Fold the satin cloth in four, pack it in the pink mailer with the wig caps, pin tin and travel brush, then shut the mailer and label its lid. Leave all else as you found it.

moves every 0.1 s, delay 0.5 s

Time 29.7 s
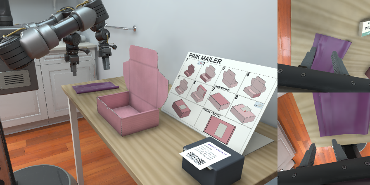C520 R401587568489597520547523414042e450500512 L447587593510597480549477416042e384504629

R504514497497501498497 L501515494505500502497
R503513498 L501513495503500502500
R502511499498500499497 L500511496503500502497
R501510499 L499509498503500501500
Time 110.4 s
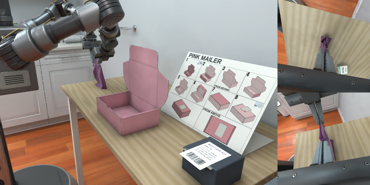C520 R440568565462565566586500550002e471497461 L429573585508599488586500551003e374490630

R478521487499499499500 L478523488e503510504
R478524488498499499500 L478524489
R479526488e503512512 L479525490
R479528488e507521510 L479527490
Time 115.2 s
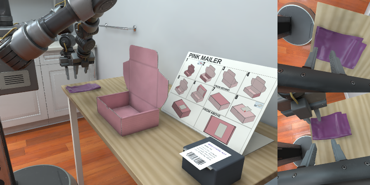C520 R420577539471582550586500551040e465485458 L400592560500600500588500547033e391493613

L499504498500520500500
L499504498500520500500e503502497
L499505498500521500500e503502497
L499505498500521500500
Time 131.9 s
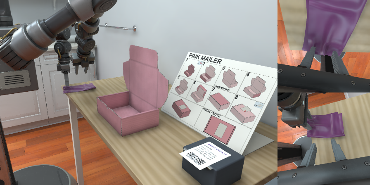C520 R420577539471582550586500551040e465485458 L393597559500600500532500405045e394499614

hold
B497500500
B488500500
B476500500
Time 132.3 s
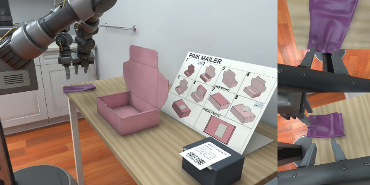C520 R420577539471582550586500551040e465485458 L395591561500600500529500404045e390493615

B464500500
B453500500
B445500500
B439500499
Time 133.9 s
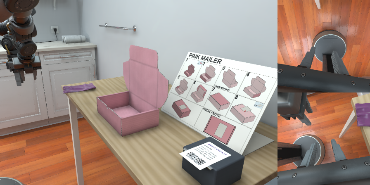C520 R362577506471582550586500550040e408485426 L337591528501600500529500404045e333493583

hold
hold
hold
R506496494501500501500 L510500507504506498503
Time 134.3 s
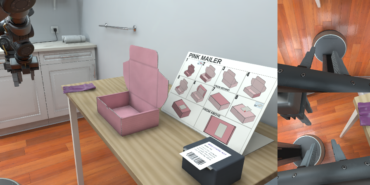C520 R362577506471582550586500550040e407485425 L337591528500600500529500404045e332493582

R510491487502500501500 L520499514508513496505
R514488483503500502500 L525499515511516495500
R514488483503500502500 L525499514511516495500
R514488484503500502500 L524500514511515495500e505489481
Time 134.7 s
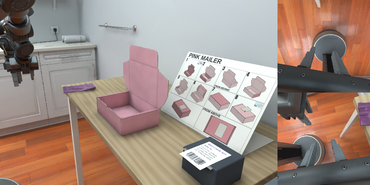C520 R362577506471582550586500550040e407485425 L337591527500600500529500404045e332493582

R513488485503500501500e502514462 L523501515510515495504e503485478
R514488484503500501500 L522502514510516494500e504490480
R515488484503500502500 L522501512510516494500
R515488485503500502500 L521501512511515495500
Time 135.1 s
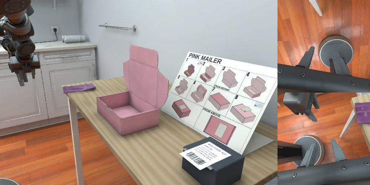C520 R367573500469579553587500550040e408487412 L346591533507599512509511401050e334492578

R514488485503501502500 L520501513511515495504e506497484
R513488484503501502500 L518501511510516495500e505497484
R513488484503500501500 L518500509510516495500e505499486
R514488484502500501500 L518502508510515495500e506499484
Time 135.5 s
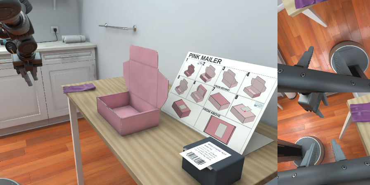C520 R373568493468576556587500550040e407492396 L355592539518596523488526404054e336488570

R515488485502500502500 L518503509510515494500e506498480
R514489485503500502500e493514475 L516505509510515494500e507502483
R513489484503500502500 L515506508511516495504
R513488484503500502500 L515508507511516495500
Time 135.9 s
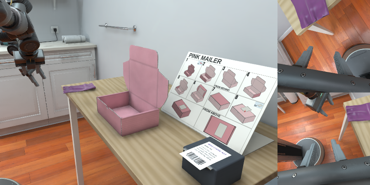C520 R378563488466573560587500549040e405495386 L362592543529590531472539412058e338488566

R513487485503500502500 L515509506510515495500
R513488485503500501500 L514511506510515495500
R514489485502500501500 L513512506510516495500
R514489485502500502500 L513513505510516495500
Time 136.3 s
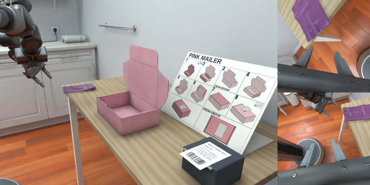C520 R384559481465570562587500549040e402499375 L370594547543583536458554427058e340488559

R514488485503500502500 L512514506510515494500
R514488484503500502500 L511515505510515494500
R512488484503500501500 L509515503510515495503
R507492490 L506510501506510497500
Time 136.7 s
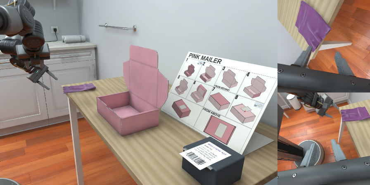C520 R390553474463566566587500549040e397505364 L377598550558573536446568450062e346497556

hold
L500500501500500500495
hold
hold
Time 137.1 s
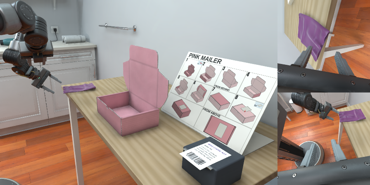C520 R396549468461562568587500549040e395508360 L381604551570564532444577470062e350505555

hold
R500500500
R500500500
hold
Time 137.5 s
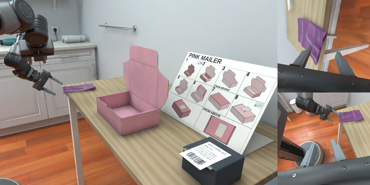C520 R397547466462562569587500549040e393509358 L382606552572562531443579476060e351510555

hold
L506501500500499500503
L512502500500499500496
L514503501
L513503501500499501494
L512502502
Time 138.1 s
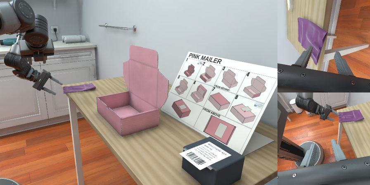C520 R397547466461562569587500549040e393509358 L382605552572562531443579476060e351509555

L511501502500499500500
L509501502499499500500
L507501502499499501496
L507500502
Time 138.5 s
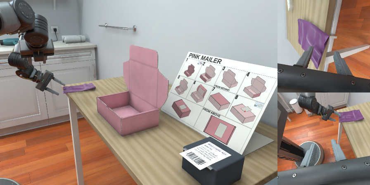C520 R397547466461562569587500549040e393509358 L386607552572562532443578475054e351510558

L507499502
L506499502e498503508
L504499502500500500493e498503506
L501499501
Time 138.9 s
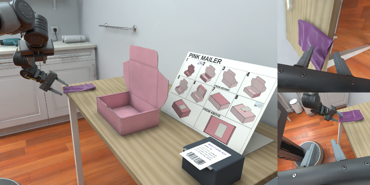C520 R397547466461562569587500549040e393509358 L391607553571563533443578474050e350511562

L499498500500500500495
L498496499
L498496499500500500496
L499497500
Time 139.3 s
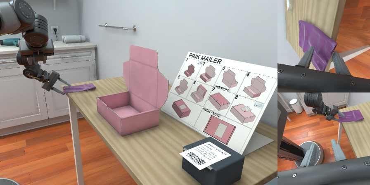C520 R397547466461562569587500549040e393509358 L394607554570563533443577473043e348511566

L499498500500500500494
L498498499
L498499499500500499495
hold
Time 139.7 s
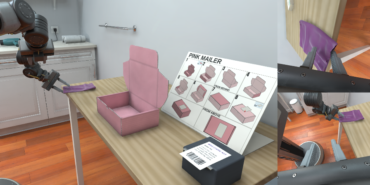C520 R397547466461562569587500549040e393510358 L393606554570563533443577473034e348511566

L499501500500500500495
L498502500
L498502499500500500495
L498502499
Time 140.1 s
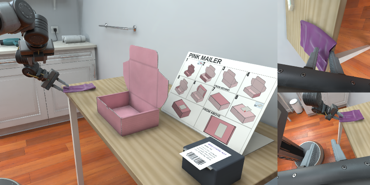C520 R397547466461562569587500549040e393510358 L393605553570563533443578473023e348510565

L498502499500500500496
hold
L499502500500500500497
L499502500
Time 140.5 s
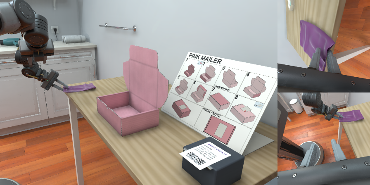C520 R397547466461562569587500549040e393510358 L392606553570563533443578473013e348510565

L499502499
L499501499
L499501500
hold
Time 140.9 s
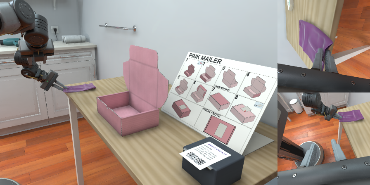C520 R397547466461562569587500549040e393510358 L392606553570563533443578473003e349511564

L499500500
hold
hold
L500500500
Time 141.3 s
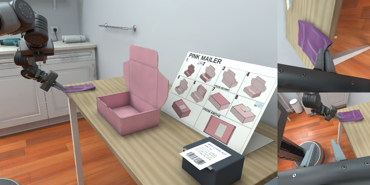C520 R397547466461562569587500549040e393510358 L391607553571563533443578473003e349512564

L500499500500500501500
L501495501499500502500
L502490502498500504500
L502488502498500505500
L503488501498500505500
L502488501497500505500
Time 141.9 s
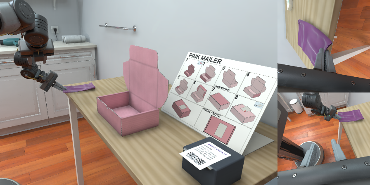C520 R397547466461562569587500549040e393510358 L391607553570563533443578473003e349511564

L502488501497500505500
L502488502497500505500
L502489502498500504500
L501492501499500503500
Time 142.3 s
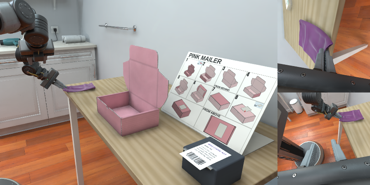C520 R397547466461562569587500549040e393510358 L392604553567567532439574472003e346507568

hold
hold
hold
L501499501
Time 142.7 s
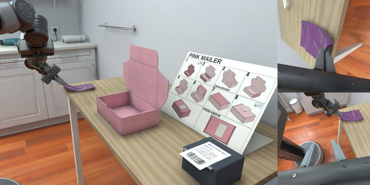C520 R397547466461562569587500549040e393510358 L393598554562573529434568469003e341501574

L506493503498500504500
L511485505495500509500
L513479506494500512500
L511478506494500513500
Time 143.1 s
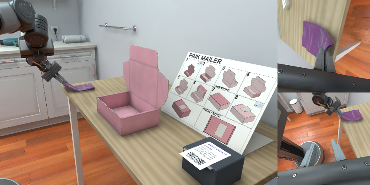C520 R397547466461562569587500549040e393510358 L393597554560575529432567469003e340500575

L511478505494500512500
L510479505494500512500
L510478505495500512500e496488495
L509478503495500512500e499488490
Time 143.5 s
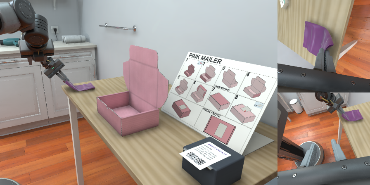C520 R397547466461562569587500549040e393510358 L396593555554580525427560466003e337498578

L509478502495501511500
L509478503495501511500
L509476504495501511500
L508475504495501511500
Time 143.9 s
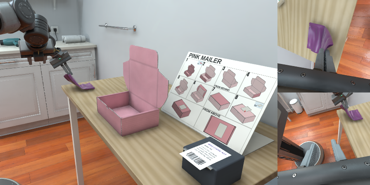C520 R397547466461562569587500549040e393510358 L401583558537591518417541461003e333492580

L507475503495501511500
L506475502495501511500
L504477501496501511500
L502477500496502511500
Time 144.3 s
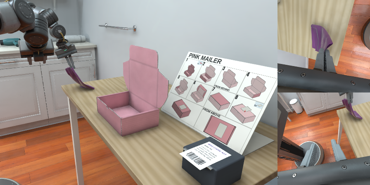C520 R397547466462562569587500549040e393510358 L405574559521597510411524460003e334489574

L499476496497507507500
L496477492499512502500
L489477488500515500500
L484477485500516500500
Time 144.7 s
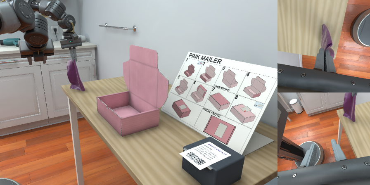C520 R397547466462562569587500549040e393510358 L407563560506600503408506460003e339487562

L481478483500516500500
L479480481500516500500
L479482480500516500500
L479485481500516500500
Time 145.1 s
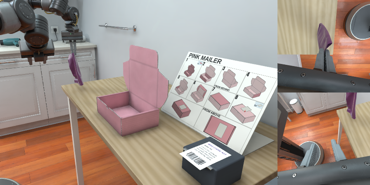C520 R397547466461562569587500549040e393510358 L406554557500600500403500474003e339483553

L480489483500516501500
L482492483500517501500
L483493483500517500500
L482493483500518500500
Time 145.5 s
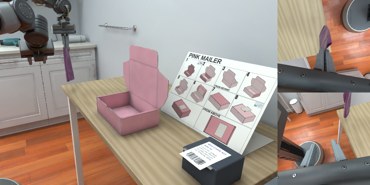C520 R397547466461562569587500549040e393510358 L398545549500600500400500497003e331473554

L481494483499518500500
L482494483499518501500
L482495484500517501500
L482495483500517500500
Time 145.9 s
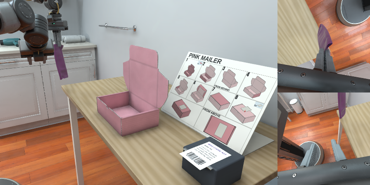C520 R397547466461562569587500549040e393510358 L390542542500600501402500521003e324467555

L482496483500517500500
L482497483500518500500
L481498482500518501500
L481498482499518501500
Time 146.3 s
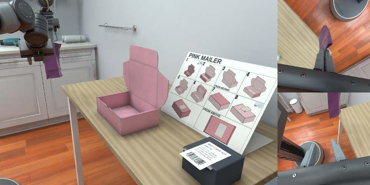C520 R397547466461562569587500549040e393510358 L383539536500600500410500543003e320463555

L481499481499518500500
L481499483500516500500
L488499490500510500500
hold
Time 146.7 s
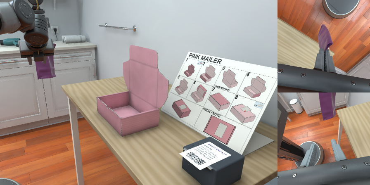C520 R397547466461562569587500549040e393510358 L376538529501600501423500564003e315460555

L500500500
hold
hold
hold
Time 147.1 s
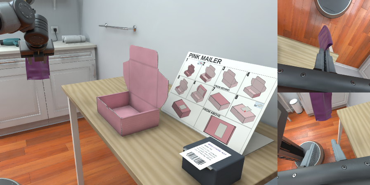C520 R397547466461562569587500549040e393510358 L368538521501600501442500581003e310456554

hold
hold
hold
hold
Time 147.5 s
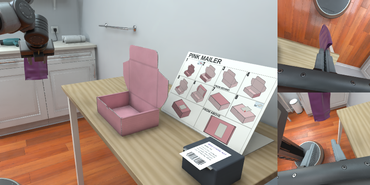C520 R397547466461562569587500549040e393510358 L368538521500600500442500582003e310456555

hold
hold
hold
hold
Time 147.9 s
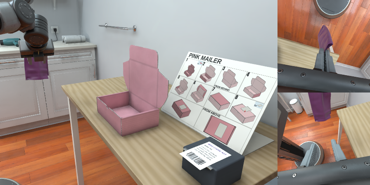C520 R397547466461562569587500549040e393510358 L368538521500600500442500581003e310456555

B500500497
B501500491
B502500482
B504500473
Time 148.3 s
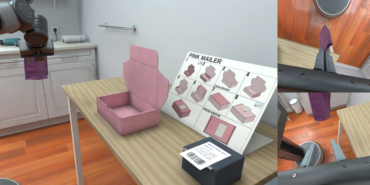C520 R397547466461562569587500549040e393510358 L368538521500600500442500581003e310456555

L500500499 B505500465
R500500499 B505500458
R500500499 L500500499 B506500451
B508500444
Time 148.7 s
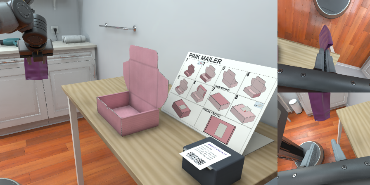C520 R397547464463562569588500548040e392510357 L369538520500600500443500582003e311456554

R500500499 B508500437
B509499431
L500500499500501500500 B510499427
B510499426
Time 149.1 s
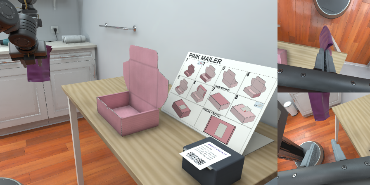C520 R398547452471562573593500537040e382510347 L376538510500600500453500588003e321456552

B510499422
B510499420
R499500500 B511499418
B511499419
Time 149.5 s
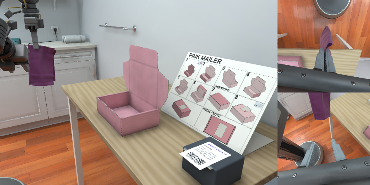C520 R396547430486562577598500518040e361510331 L386538492500600500471500596003e340457543

B511499418
B511499419
B510499421
B509499426
